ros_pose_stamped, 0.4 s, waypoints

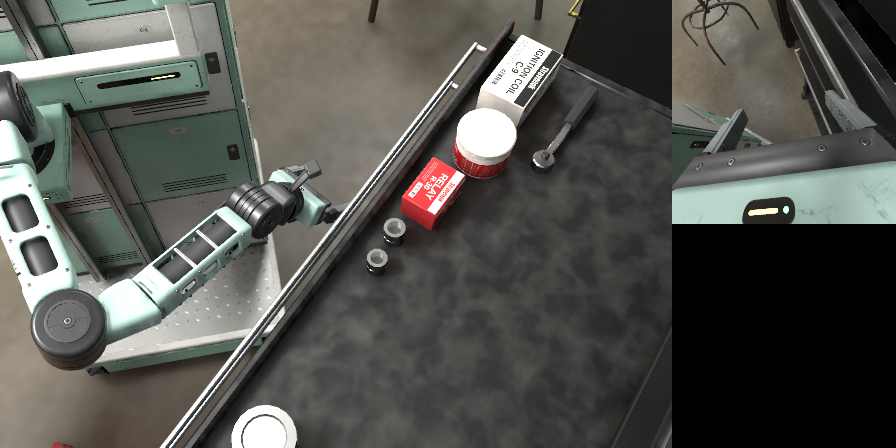R 307 407 102, -46 61 -64, 80 60 0, 109. Camera 1034 302 1324, -47 8 -88, 18 98 -1
pose: {position: {x: 0.3069, y: 0.4071, z: 0.1019}, orientation: {x: -0.403, y: -0.812, z: -0.188, w: 0.378}}
gripper: {position: 0.1090}

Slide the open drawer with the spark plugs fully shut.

pose: {position: {x: 0.3239, y: 0.4221, z: 0.1015}, orientation: {x: -0.423, y: -0.798, z: -0.198, w: 0.381}}
gripper: {position: 0.1097}
